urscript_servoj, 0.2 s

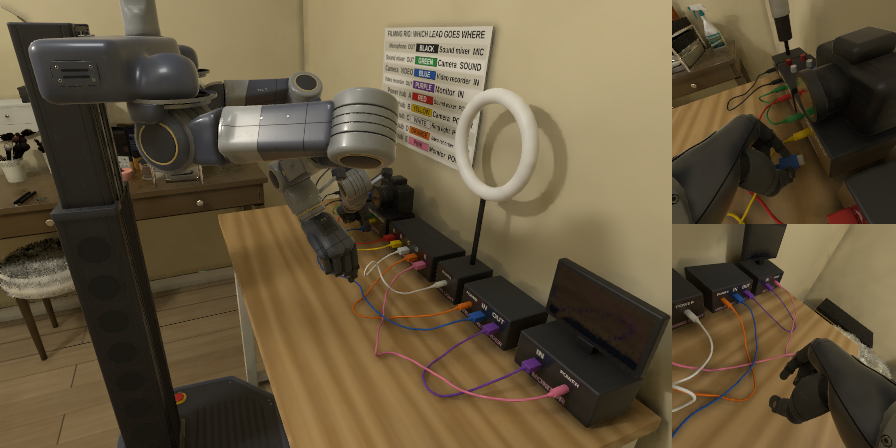R joints 32 94 -123 127 -124 97 -5, 363 -207 112, 19 7 -98, 34 -94 0, 14, tips 15 27 125, 15 67 125, 7 44 74, -10 40 66, -21 39 59. L joints 0 87 -128 71 -107 89 2, 534 118 49, 39 5 -92, 11 -99 -1, 4, tips 13 -34 124, 16 -61 125, 6 -45 63, -10 -43 56, -22 -42 51. Torso joints 578. Base. Camera 131 -900 567, 27 87 -43, 96 -29 0
servoj([0.5566, 1.6358, -2.1405, 2.2094, -2.1723, 1.6931, -0.0819]) # right
rq_move(218) # right
set_thumb([0.015, 0.027, 0.125]) # right
set_index([0.015, 0.067, 0.125]) # right
set_middle([0.007, 0.044, 0.074]) # right
set_ring([-0.010, 0.040, 0.066]) # right
set_little([-0.021, 0.039, 0.059]) # right
servoj([-0.0064, 1.5190, -2.2260, 1.2377, -1.8644, 1.5462, 0.0376]) # left
rq_move(244) # left
set_thumb([0.013, -0.034, 0.124]) # left
set_index([0.016, -0.061, 0.125]) # left
set_middle([0.006, -0.045, 0.063]) # left
set_ring([-0.010, -0.043, 0.056]) # left
set_little([-0.022, -0.042, 0.051]) # left
set_torso([0.578])
set_base([0.000, 0.000, 0.0000])

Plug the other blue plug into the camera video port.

rq_move(217) # right
set_index([0.015, 0.067, 0.126]) # right
set_ring([-0.010, 0.040, 0.065]) # right
set_little([-0.021, 0.040, 0.059]) # right
servoj([-0.0200, 1.5083, -2.2169, 1.1688, -1.8461, 1.5528, 0.0102]) # left
rq_move(255) # left
set_thumb([0.018, -0.062, 0.112]) # left
set_index([0.021, -0.030, 0.110]) # left
set_ring([-0.011, -0.042, 0.056]) # left
set_little([-0.021, -0.042, 0.051]) # left
set_base([0.000, 0.000, -0.0001])
